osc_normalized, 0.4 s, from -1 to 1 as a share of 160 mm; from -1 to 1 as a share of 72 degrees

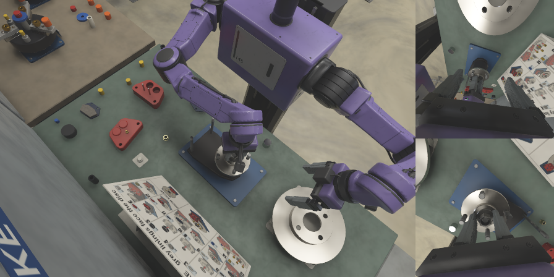R 376 158 141, 0 0 -100, 77 -64 0, 37. L 355 355 254, 8 -46 -88, 98 18 0, 94. Base. Camera 676 293 888, -34 -28 -90, -71 70 5

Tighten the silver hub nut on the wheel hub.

[0.004, 0.000, 0.016, -0.001, 0.000, 0.139, 0.22, 0.000, 0.000, 0.000, 0.000, 0.000, 0.000, -1.00, 0.000, 0.000, 0.000]
